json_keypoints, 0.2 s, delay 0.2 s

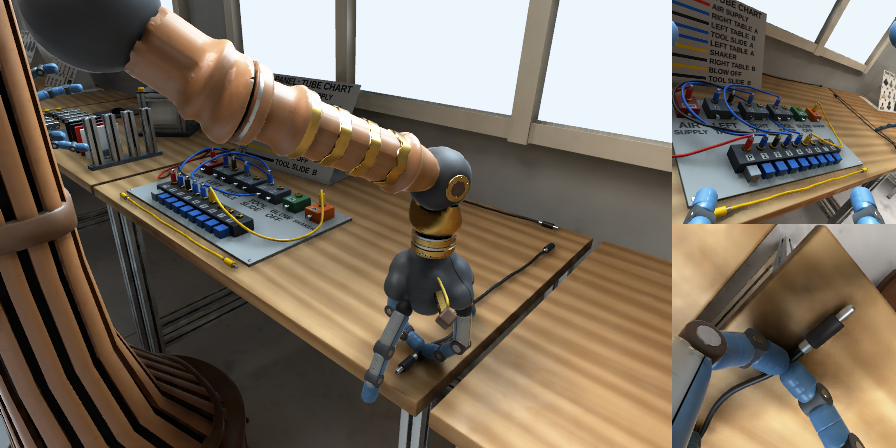R 273 -690 8, 1 0 -100, -1 100 0, 0, tips 0 -9 165, 124 0 172, 0 9 165, -132 0 168. L 122 296 245, 84 -55 2, -19 -26 95, 195, tips 0 110 179, 110 0 179, 0 -109 179, -109 0 179. Camera -220 -1006 505, 63 64 -44, 72 -70 0
{"right": {"points": [272.1, -689.5, 127.6, 273.0, -699.8, 7.7, 272.8, -679.8, 7.6], "thumb": [0.0, -8.5, 165.2], "index": [124.4, 0.1, 172.1], "middle": [0.4, 8.8, 165.3], "ring": [-131.8, -0.5, 168.2]}, "left": {"points": [21.1, 361.2, 242.9, 101.2, 267.2, 346.5, 142.0, 324.1, 142.9], "thumb": [0.0, 109.8, 178.6], "index": [110.1, 0.0, 178.6], "middle": [0.0, -109.4, 179.4], "ring": [-109.3, 0.0, 179.3]}}

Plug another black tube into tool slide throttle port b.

{"right": {"points": [273.1, -663.6, 127.5, 273.3, -673.7, 7.6, 273.0, -653.7, 7.5], "thumb": [0.0, -1.9, 159.9], "index": [121.8, 0.1, 173.6], "middle": [0.3, 0.1, 158.5], "ring": [-123.1, 0.0, 173.7]}, "left": {"points": [21.0, 361.3, 242.9, 101.2, 267.4, 346.6, 141.8, 323.9, 142.8], "thumb": [0.0, 110.3, 178.7], "index": [110.2, 0.0, 178.5], "middle": [0.0, -109.8, 179.2], "ring": [-109.9, 0.0, 179.5]}}
